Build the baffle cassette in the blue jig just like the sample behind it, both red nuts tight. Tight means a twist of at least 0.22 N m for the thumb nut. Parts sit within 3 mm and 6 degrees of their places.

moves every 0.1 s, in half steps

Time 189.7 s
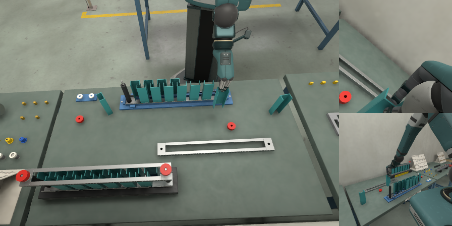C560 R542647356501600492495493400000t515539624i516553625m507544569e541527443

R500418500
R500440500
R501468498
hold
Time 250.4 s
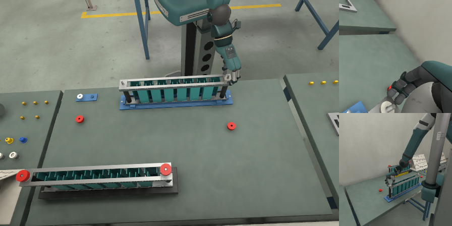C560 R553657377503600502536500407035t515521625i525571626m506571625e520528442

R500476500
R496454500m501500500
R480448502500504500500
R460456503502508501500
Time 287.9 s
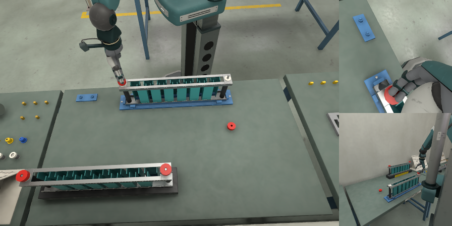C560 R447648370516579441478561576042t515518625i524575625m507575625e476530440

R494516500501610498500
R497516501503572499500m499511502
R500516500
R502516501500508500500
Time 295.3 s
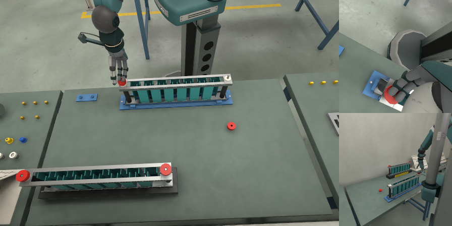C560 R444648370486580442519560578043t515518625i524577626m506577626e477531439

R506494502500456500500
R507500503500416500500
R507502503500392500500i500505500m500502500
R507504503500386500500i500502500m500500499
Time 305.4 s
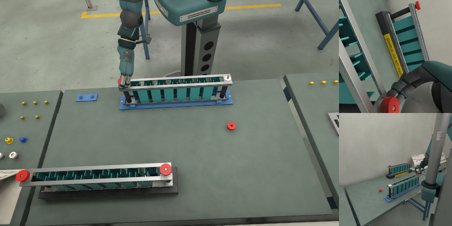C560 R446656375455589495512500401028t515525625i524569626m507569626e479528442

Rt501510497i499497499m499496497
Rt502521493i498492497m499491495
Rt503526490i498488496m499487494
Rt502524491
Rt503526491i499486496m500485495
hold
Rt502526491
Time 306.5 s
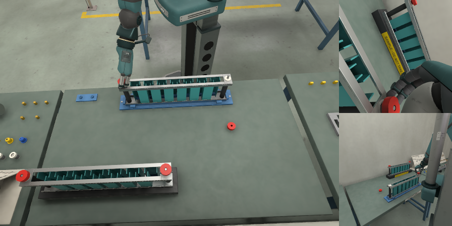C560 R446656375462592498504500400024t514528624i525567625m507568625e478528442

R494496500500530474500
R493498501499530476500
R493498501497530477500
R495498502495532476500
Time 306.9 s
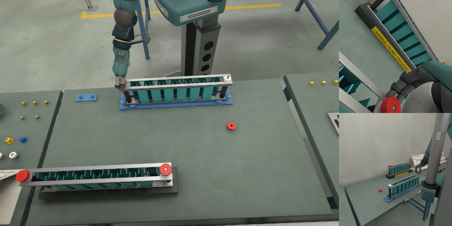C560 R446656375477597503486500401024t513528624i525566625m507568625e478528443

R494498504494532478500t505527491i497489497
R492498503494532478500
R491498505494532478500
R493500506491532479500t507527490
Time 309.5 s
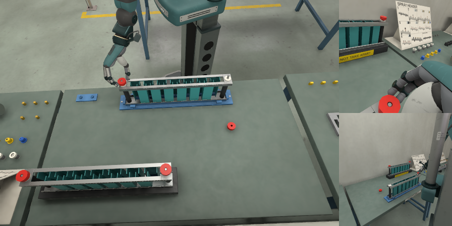C560 R445656376522589461413500451039t514521624i524575626m506575625e474529443

Rt501498500
R500498500503496503500i500498500m500499500
R501498498512486507500
R500498496521476513500
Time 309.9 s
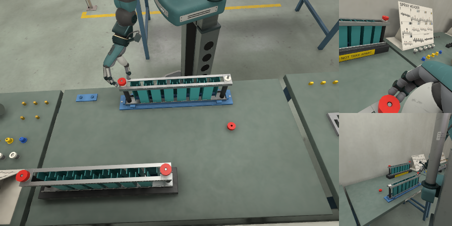C560 R445656376522591465415500447041t515519624i524575626m506575625e474529443

R500498494522472516500
R502498494520472515500
R502498494517472516500
R502498494517470516500
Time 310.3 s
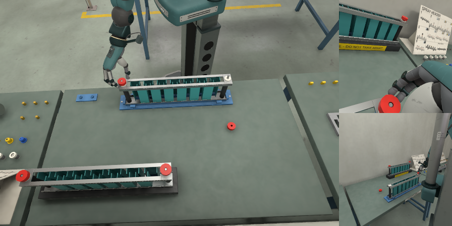C560 R445656376517597482427500431041t515519624i524574626m506575625e475528444

R502498494515470517500
R503498497515470517500
R503498497513470516500
R503498497512470518500
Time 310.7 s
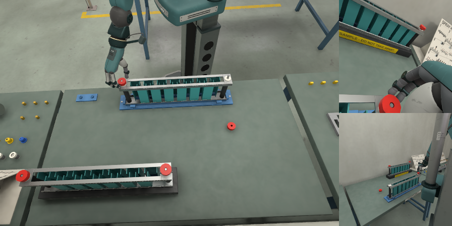C560 R445656375507600495444500417041t515519624i524574626m506575625e476528444

R505500498512470518500
R505500498509468519500
R505500498509468519500
R505500498507470520500
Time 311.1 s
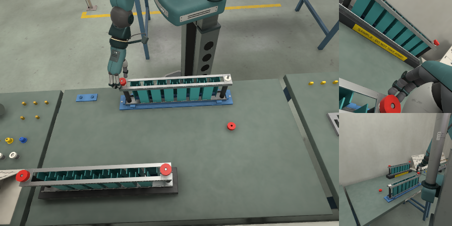C560 R446656375493600503464500407041t515518624i524574626m506575625e477528443

R505500498507470520500
R504500500506470522500
R504502500504470521500
R506502500503470523500
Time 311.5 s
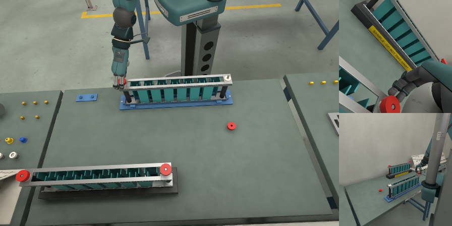C560 R446656375477597503485500401041t515518624i524574626m506575625e478528443

R506502500501472522500
R504500502501478518500
hold
hold
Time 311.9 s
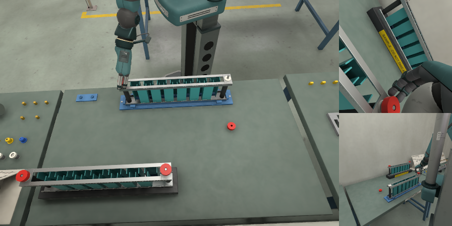C560 R446656375465594500500500400041t515519624i524574626m506575625e478528442

R500500500500500500500
Rt500511500i500488500m500488500
hold
Rt500511500i500493499m500493499
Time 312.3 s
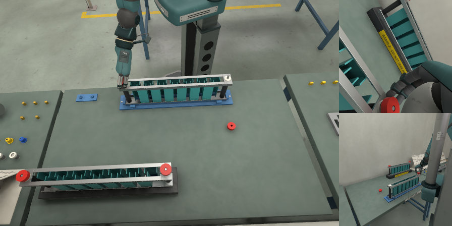C560 R446656375465594500500500400027t515526624i525567626m506568626e478528442

R499500502500500500500t500500499i499497499m500499499
Rt501510497i498493498m500495497
Rt502520493i498487496m500489495
Rt503525492i498485495m499486494
hold
Rt503525491i497484495m499485494
Rm500485495
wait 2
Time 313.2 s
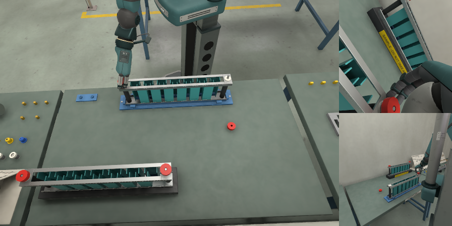C560 R446656375465594500500500400024t515527624i524566625m506567625e478528442

hold
R497498501499512491500
R495498502499524482500
R493498501497530477500
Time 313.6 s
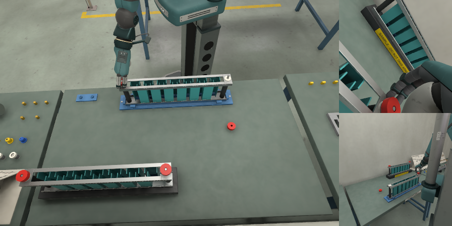C560 R446656375473596502490500400024t513527624i524566625m506568625e478528442

R492498503497530477500
R492498503497532477500
R491498505495532476500t507526491i497486496
R491498505494532478500
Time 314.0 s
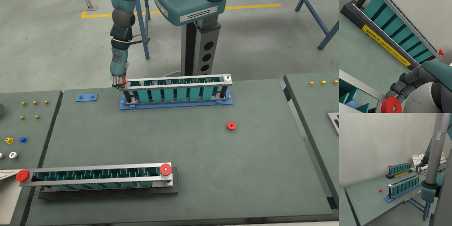C560 R446656374489599503469500405024t510528623i525565626m506567625e477528443

R491498505493532480500t510526491
R491498507491532481500
R491498507491530481500t512525492m499486495
R493498506495520487500
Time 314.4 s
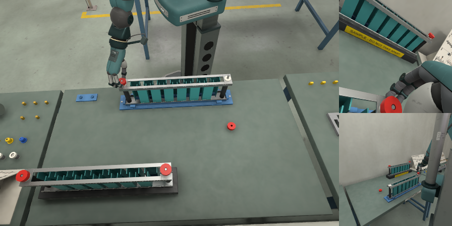C560 R446656375503600499451500413023t508528623i525565626m506567625e476528443

R494498504498510495500t514523493i497487496m499487495
Rt515522493
R496498505m499488495
Rt516521494
R495498507496510494500
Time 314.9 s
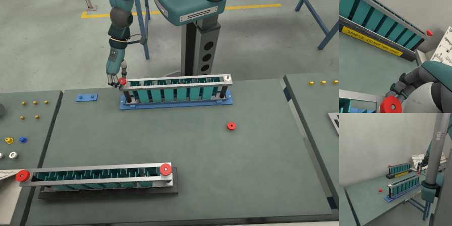C560 R446656375503600498449500414023t509528623i525565626m506567625e476528443

R493498506494520489500
R492498508491526485500t517522493
R492498509489526485500
R493500510488526486500
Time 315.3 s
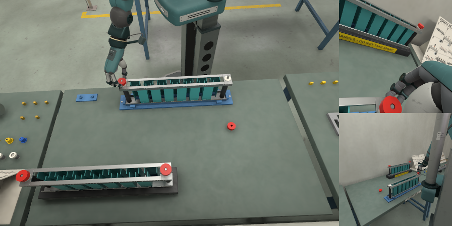C560 R445656375511599491438500422023t509528623i525566626m506567625e476528444

R493500510490524487500t518522493
R494500508493516491500
Ri497485495
hold
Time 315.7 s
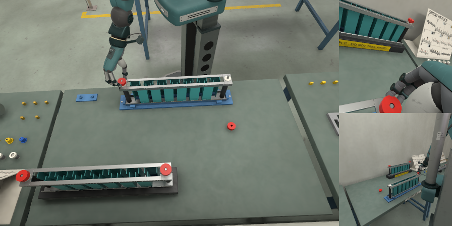C560 R445656375515598485430500428023t509528623i525566626m506567625e475528444

hold
Rt509511498i498492498m500494498
R495498507t499500500i499500500m500499500
Rt500498500i500502500m500502500
Rt501496500i500504500m500504500
Rt503490500i500510499m500509500
Rt504491501i499510499m500509500
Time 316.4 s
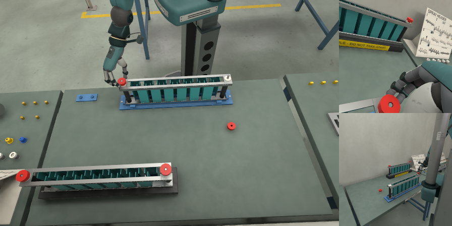C560 R445656376515598485430500429033t510524623i525572626m506572625e475528444

Rt504494501i498507499m500504500
R500500500t503498501i499501500
Rt502500500i499498500
Rt502500500
hold
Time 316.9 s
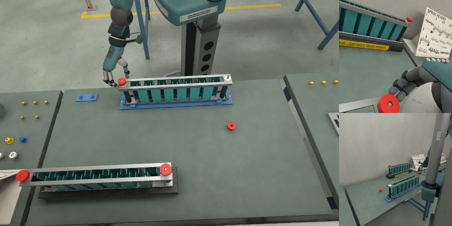C560 R445656376516598485429500429043t515518624i524576625m506576625e475528444

Ri500499500
hold
R500488500
R500466500
R515452495500496500500
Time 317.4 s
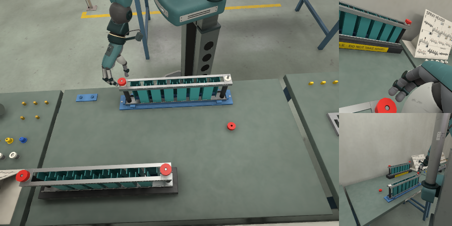C560 R445652376516598485429500429043t515518624i524576625m506576625e476526446

R538452488501488503500
R566464478503480503500
R591480469503472503500
R607492463505466504500
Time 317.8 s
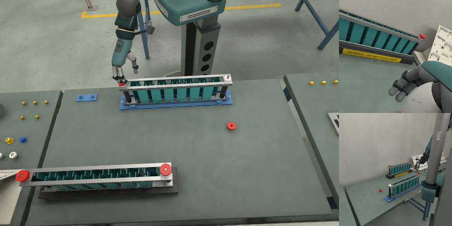C560 R457645372515598488439500421043t515518624i524576625m506576625e483522450

R615498460505464504500
R617500458502464505500
R619502459502464505500
R619504461502466505500
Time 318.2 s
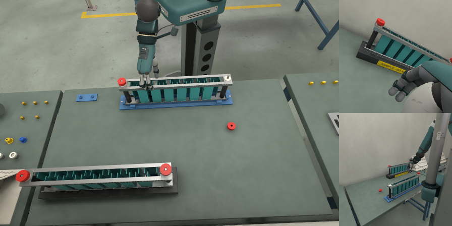C560 R479645364513599494461500408043t515518624i524576625m506576625e491523446

R621508460502466505500
R621510460500466504500
R621510460500466504500
R620514462500468504500
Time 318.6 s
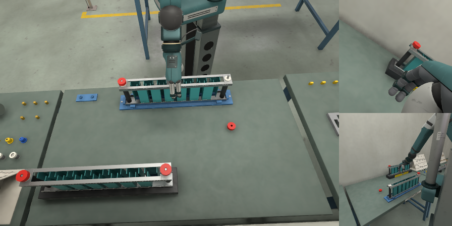C560 R505647356509600499488500401043t515518624i524576625m506576625e499526441

R618518463500468504500
R618522463500468504500
R618526463500470504500
R617530465498472504500
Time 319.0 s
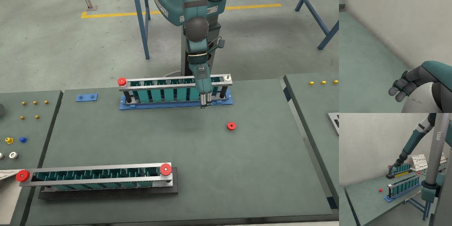C560 R528652348505600501509501400043t515518624i524576625m506576625e508532434

R612538467498472504500
R609548468498474506500
R603558467498476504500
R592570472497480503500
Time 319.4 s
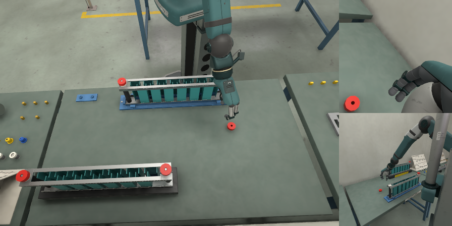C560 R549662341501600502527501404043t515518624i524576625m506576625e518542425

R577584478497484503500
R554588486497488501500
R531578494
R514554497498498499500
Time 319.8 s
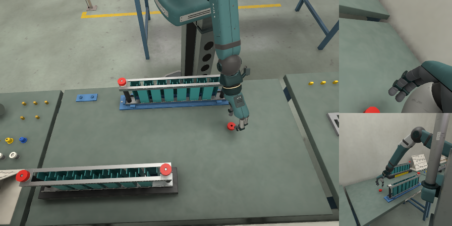C560 R558677338500600501534501406043t515518624i524576625m506576625e525557418

R504526500
hold
hold
hold
R499514502
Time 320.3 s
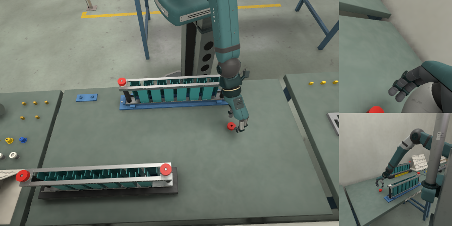C560 R558680338500600500534500406043t515518624i524576625m506576625e526559416

R498530504
R498540504
R498540504
R498536504
